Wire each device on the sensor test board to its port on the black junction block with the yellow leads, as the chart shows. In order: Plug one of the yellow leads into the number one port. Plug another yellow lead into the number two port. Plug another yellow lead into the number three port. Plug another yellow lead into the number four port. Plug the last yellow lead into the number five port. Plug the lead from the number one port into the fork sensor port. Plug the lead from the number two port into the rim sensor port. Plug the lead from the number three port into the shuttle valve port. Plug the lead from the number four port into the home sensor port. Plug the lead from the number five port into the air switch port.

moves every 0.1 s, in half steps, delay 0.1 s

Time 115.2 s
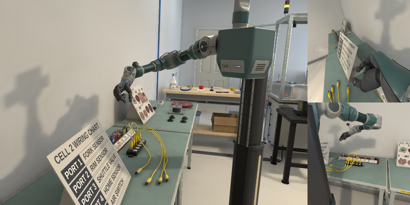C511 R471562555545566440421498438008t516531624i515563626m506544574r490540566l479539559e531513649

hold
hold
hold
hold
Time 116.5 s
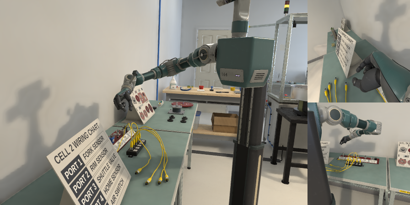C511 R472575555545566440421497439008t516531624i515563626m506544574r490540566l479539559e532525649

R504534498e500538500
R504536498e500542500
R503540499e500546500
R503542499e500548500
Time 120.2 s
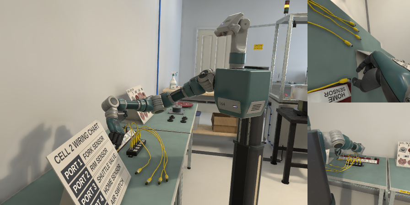C511 R457618535473593475574504433008t516530624i515563626m506544574r490540566l479539559e510578613

R484538485462436526500
R486552489464440520500
R492556495473456513500
R497548498481472507500
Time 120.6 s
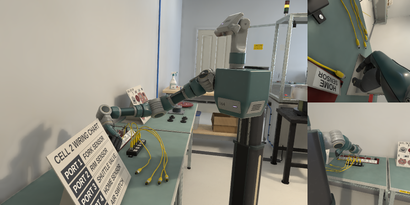C511 R453625531477577440596506472008t516530624i515563626m506544574r490540566l479539559e509582604

R503528499491486504500
hold
R504498500502500501500
hold
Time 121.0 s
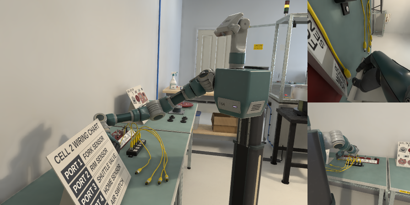C511 R453632530484570430599507484008t516530624i515563626m506544574r490540566l479539559e508583598

hold
R502500501
R500500504
R498502506
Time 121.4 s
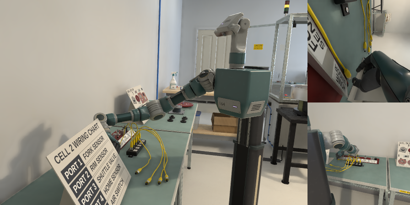C511 R453632530484571431598507484008t516530624i515563626m506544574r490540566l479539559e508583598

R498504511500498500500
R499508509
R500510507
R503510502
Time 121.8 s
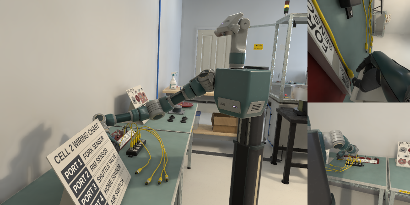C511 R452634532485570431599506485008t516530624i515563626m506544574r490540566l479539559e508582597

R507510500
R513506499
R515502498
R513506499
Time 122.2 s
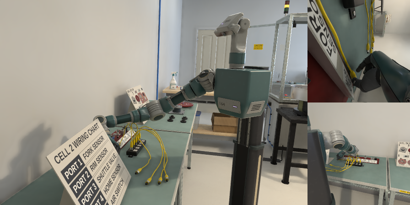C511 R453636532485570431599507485008t516530624i515563626m506544574r490540566l479539559e508583597

R508510498t500500501
R504512498
R504510498
Rt503503500
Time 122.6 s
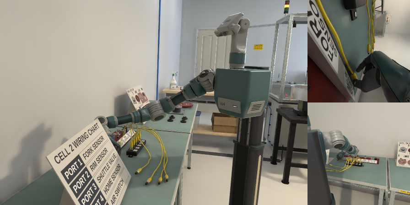C511 R453637532484570431599507485010t512529625i515563626m506544574r490540566l479539559e509584598

R505508496t505503500
hold
Rt507503500
Rt505502500i500496500
Rt504501500i500494500
Ri501494500
Ri501493500
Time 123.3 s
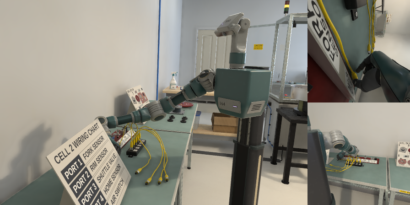C511 R453637532484570431599507485008t511529624i515560626m506544574r490540566l479539559e509584598

Ri501494499
hold
Rt505511498i502491496m500500499r500500499l500500499
Rt506525491i504479489m500500497r500500497l500500498
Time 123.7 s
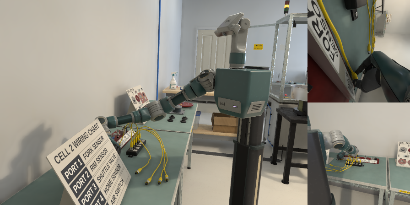C511 R453637532484570431599507485005t511529624i517553625m506544574r490540566l479539559e509584598

Rt508538483i507468480l500500497
Rt508539482i506468480m500500497r500500497
Rt509536483m500500497r500500497l501501497
Rt512534484i507468479m500500497r500500497
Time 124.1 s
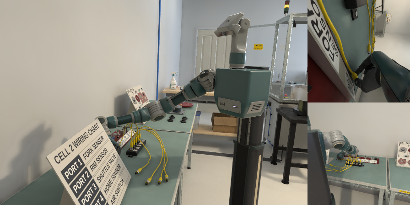C511 R453637532484570431599507485000t508534622i517551624m506544571r490540563l479539557e509584597

Rt514528487i506472482m500500497r500500497l501501498
Rt508514494i502490494m500500497r500500497l500500498
Rm500500497l500500498
Rt505486509i496519511m500499507r500500506l500499506
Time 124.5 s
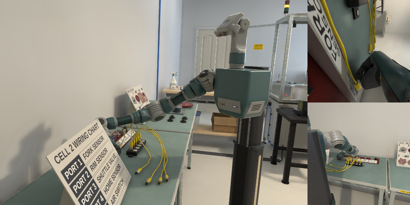C511 R453638532485571431599506485000t510553616i521531615m506544568r490540560l479540554e509584597

hold
Rt505487507
Rt506492504
Rt507493504
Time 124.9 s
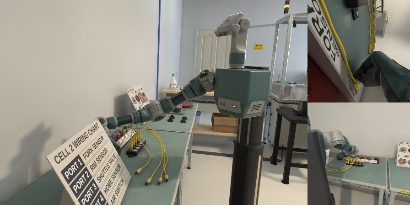C511 R454638532485570431599507485000t508550620i519538620m506543574r491540565l479539559e509584597

Rt506494502i499508504m500500499l500500499
Rt506495502m500500497r500501498l500500498
Ri500507503r500500497l500500497
Ri500510504m500500497r500500498
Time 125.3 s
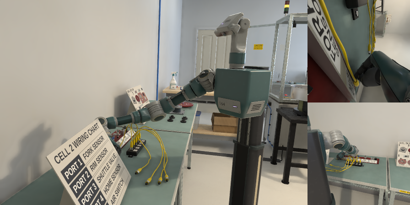C511 R453638532485570431599507485000t508549620i519539621m506543574r490540565l479539559e509584597

Rt505495503m500500499l500500499
Rt505497502i501507503m500500499r499501499
Rm500500498l500501499
Rt504497501r500501498
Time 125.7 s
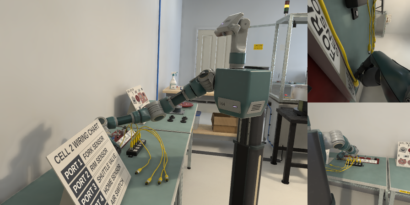C511 R453638532485570431599507485000t508549621i519540621m506543571r490540563l479539557e509584597

Rm500500498
Ri501507503l501500499
R503486502t503493502i501509504r499500500l501500500
R503468502503502499500t502485503i500517506m500500502r500500502l500500502
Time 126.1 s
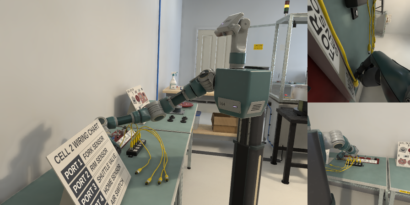C511 R454637532485570431599507485000t509550620i520540621m506544569r490541561l479540556e509584597

R502452511515514495500t502480503i500522505m500500505r500501503
R500450522531526489500t502482502i499521503m500500505
R497460531541534481500t502489501i499512500r500500502l500500502
R495472535544538479500i498505499
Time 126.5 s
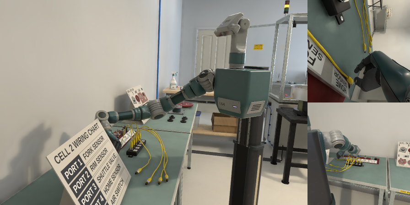C511 R453630535481578441597505476005t511532623i520561627m506543573r490542564l478540558e509582603

R493484533541538476500
R493496529537534476500t502500501i498501500r500499501l501499501
R497510519525524483500
R501524510513512491500i498500500r500499501
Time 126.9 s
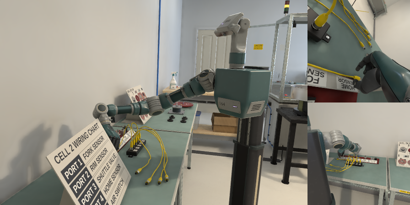C511 R451627543484595472588500452013t512527624i518566626m506544574r490541565l478540559e506577603

R502520504t501500500i500500499
Ri499500500
R504500498i499500500
Rt501500500
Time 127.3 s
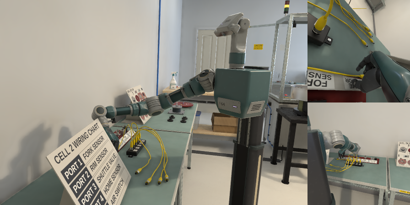C511 R451631545486597478585500447013t514527624i516567626m506544574r490540566l479539560e506578602

hold
hold
hold
R504496500
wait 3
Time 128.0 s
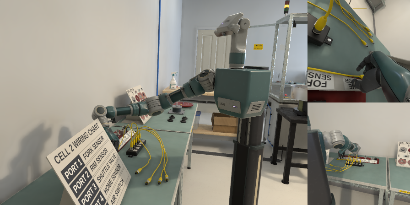C511 R451631545486597478585500448013t515527624i516567626m506544574r490540566l479539560e506578602

R503500499
R503502499
R504504498
R504506498
R504508500
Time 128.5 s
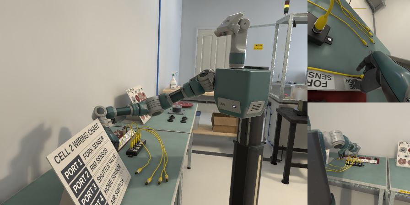C511 R451632544486597478585500448013t515527624i516567626m506544574r490540566l479539560e506578602

R504506500
R503498499
hold
hold
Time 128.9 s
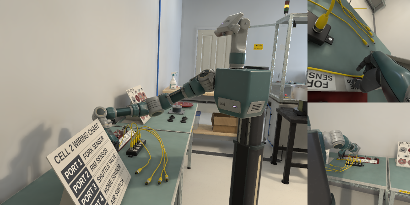C511 R451632544486597478585500448012t515528624i516567626m506544574r490540566l479539560e506578602

hold
Rt500499500
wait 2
R507500500
R514502497
R521508497501498498500
R524512496
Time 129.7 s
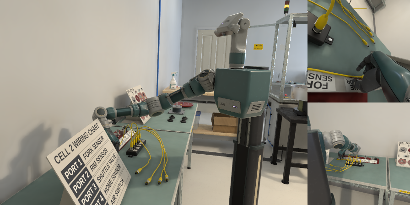C511 R452633544486597478585500448013t515527624i516567626m506544574r490540566l479539560e507579602

R528514494500500500500
R530514493
R538512496
R543506499
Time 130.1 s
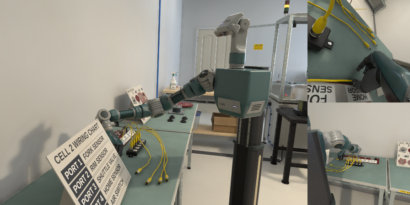C511 R457636543487597478585500448013t515527624i516567626m506544574r490540566l479539560e509581605

R548500500
R550500499
R550500499t502502500
R550498499t502503500
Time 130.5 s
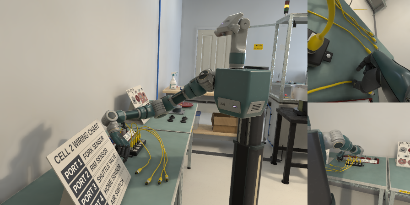C511 R466637543486597478585500448015t514525624i516567626m506544574r490540566l479539560e514583612

R539486499
R522468500t502503500
R510456499
R506456499t500499500
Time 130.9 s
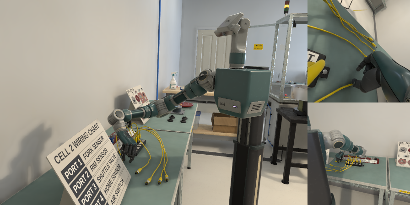C511 R474634543487597478585500448012t515528624i516567626m506544574r490540566l479539560e517583618

R506464499
R503472499t499499500
R503484499
hold
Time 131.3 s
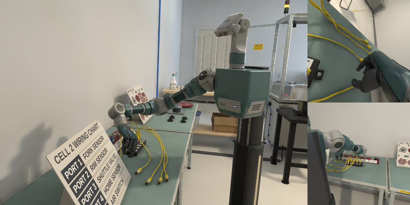C511 R474626543487597478585500448013t515527624i516567626m506544574r490540566l479539560e516581619

hold
R503480499499498502500
R500462496495492504500
R493454481482478510500
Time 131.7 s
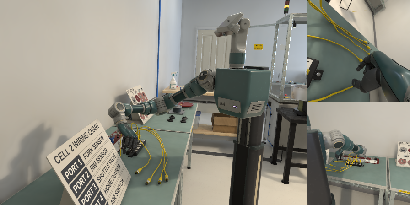C511 R474624543487597478586500448013t515527624i516567626m506544574r490540566l479539560e515581619

R483464463467464515500
R475492451456454517500
R469520445453448515500
R473548450456452510500
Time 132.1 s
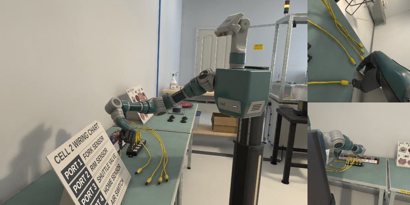C511 R470617536486588455595499470013t515527624i516567626m506544574r490540566l479539560e513581614

R480562461462462507500
R491560480476476504500
R498546492489490502500
R503524499496498502500
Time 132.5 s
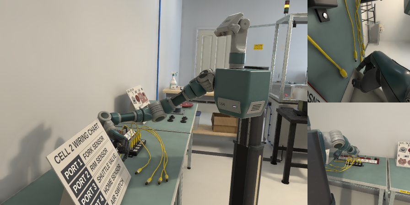C511 R466628526499572431600499498013t515527624i516567626m506544574r490540566l479539560e510586599

R504508500
hold
hold
hold
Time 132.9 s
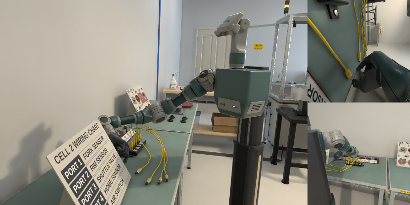C511 R466632526499571429600500499013t515527624i516567626m506544574r490540566l479539560e511587598

R502500501
R500502500500498500500
R500504500
R500506500
R501508503502498501500
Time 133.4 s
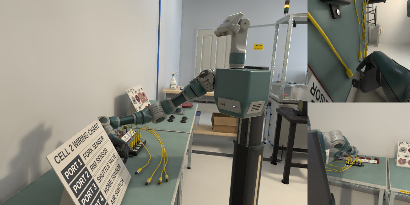C511 R466633526500571429600499500013t515527624i516567626m506544574r490540566l479539560e510586597

R502508501
R503508499
R503508499
R504508500
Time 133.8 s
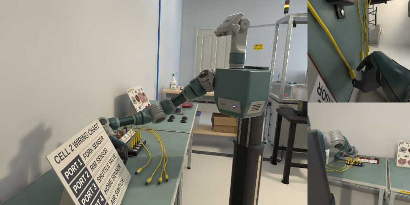C511 R465635527501571430600500501013t515527624i516567626m506544574r490540566l479539560e510586596

R504510500
R503510499
R503508499
R503508499
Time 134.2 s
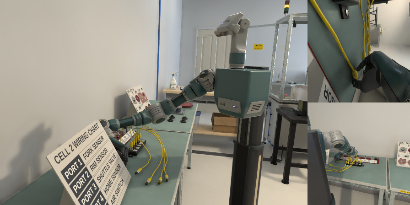C511 R465637527501571430600500501013t515527624i516567626m506544574r490540566l479539560e510587595

R503508499
R503498499
hold
Ri500500499
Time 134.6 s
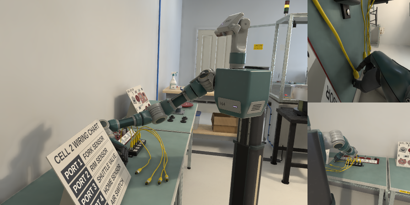C511 R465637527501571430600500501013t515527624i515566626m506544574r490540566l479539560e510587594

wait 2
Ri499500500
Rt500503500i499499501
Rt501505500i500497501
Rt500505500i500496500
Rt500505500i501493500
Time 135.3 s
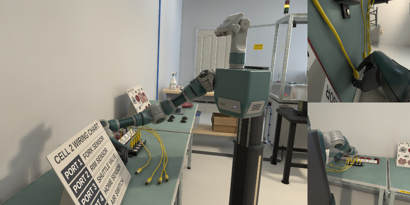C511 R465637527501571430600500501010t515529625i515566626m506544574r490540566l479539560e510587595

Rt500505500i500494500
Rt500505500i500494500
R503498499t501506498i501492498
Rt502518493i503481492m500500497r500500498l500500498
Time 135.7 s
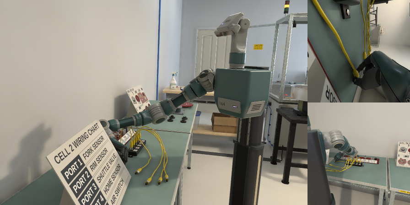C511 R465637527501571430600500501003t515534625i515561626m506544574r490540566l479539560e510587595

Rt502519493i504480492r500500497
Rt502518493i503483493m500500497l501500497
Rt502519493i503482493m500500497r500500497
Rm500500497r500500497l501501497
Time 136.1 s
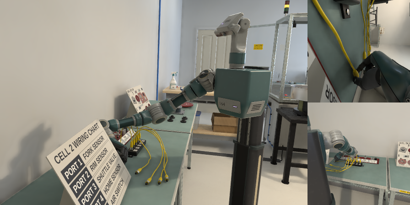C511 R465637527501571430600500501002t515534624i517558626m506544571r490540564l479539558e510587595

Rm500500497r500500497
hold
Rm500500497r500500497l500500498
hold
hold
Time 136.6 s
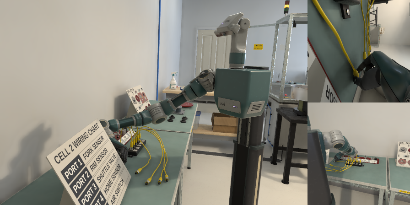C511 R465637527501571430600500501002t515535624i516558626m506544568r491540560l479540554e510587595

R503494499m500500497r499501498l500501498
R504488500
R503480502
R504474505m500501498r500502499l500501499
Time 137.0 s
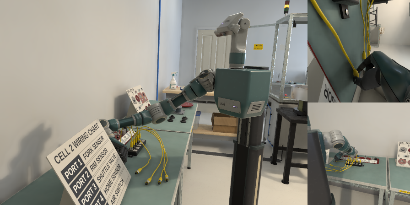C511 R465636527501571430600500501002t515535624i516558626m506544564r490541557l479541552e510587595

R505468508
R504470509
R503480507
hold
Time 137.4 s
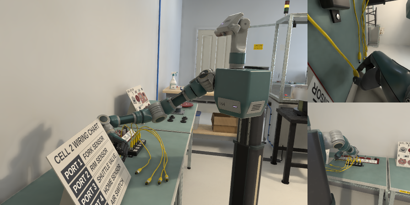C511 R466631528500571430600500500002t515535624i516558626m506545562r490542556l478542551e510586598

hold
hold
R502484504503510499500
R502468508510524499500
